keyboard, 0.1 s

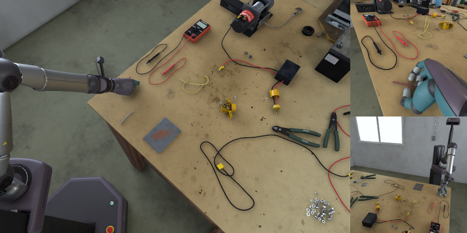R -230 1037 679, 4 86 51, 100 -1 -6, 9, tips 18 30 107, 18 64 108, 6 43 70, -10 41 62, -22 40 56. Camera 1036, -1 90 44, 100 1 0

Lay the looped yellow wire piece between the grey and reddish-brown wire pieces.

> r4 z5 thumb -1 -2 0 index 0 2 0 little 0 0 1
